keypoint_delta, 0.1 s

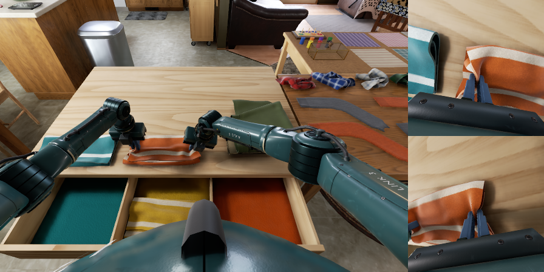R -42 599 479, -30 92 27, 95 31 0, 8. L -264 590 478, -1 99 10, 100 1 1, 7. Base. Head 0 48. Camera 1421, 0 74 67, 100 0 0

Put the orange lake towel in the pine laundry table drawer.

R498504499506502499497498499 L500502500496501500505501500 B500500500 E500500
